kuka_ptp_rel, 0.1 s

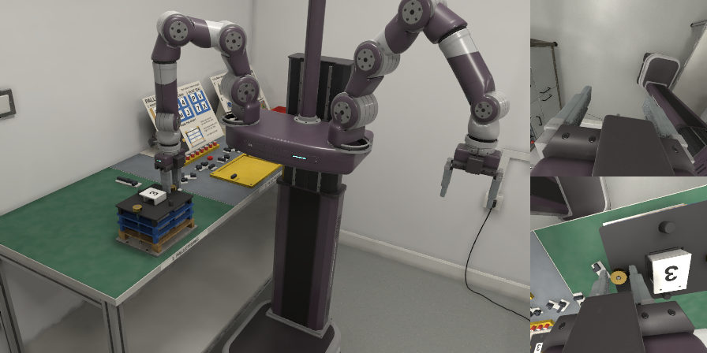R joints 38 15 52 113 -55 0 -71, 246 -331 144, 0 0 -100, 100 -3 0, 38. L joints 72 18 10 111 0 41 -72, 173 529 324, 0 0 -100, 0 -100 0, 94. Torso joints 851. Base. Camera 1266 546 817, -80 -42 -43, -48 88 4

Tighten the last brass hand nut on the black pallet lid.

R: GRIP(0.0)
